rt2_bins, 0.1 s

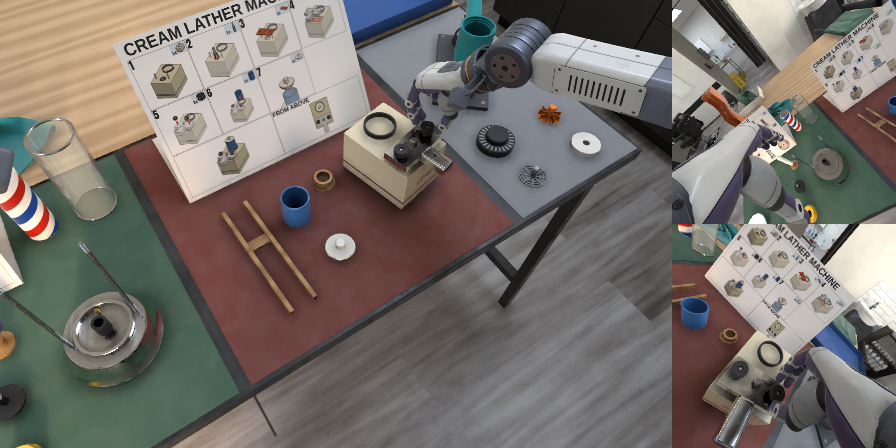R 668 -394 144, 0 0 -100, 97 23 0, 26, tips 14 27 124, 24 68 125, 7 68 125, -10 40 66, -21 39 59. L 564 233 409, 0 0 -100, -100 0 0, 96, tips 15 12 123, 21 -106 124, 4 -106 125, -13 -107 122, -28 -104 102. Camera 227 82 794, 45 -29 -84, -54 -84 0

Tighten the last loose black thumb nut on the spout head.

0 128 128 129 128 128 143 186 128 128 128 128 128 128 128 128 128 128 128 128 128 128 128 128 128 128 128 128 128 0 128 128 128 128 128 128 128 128 128 128 128 128 128 128 128
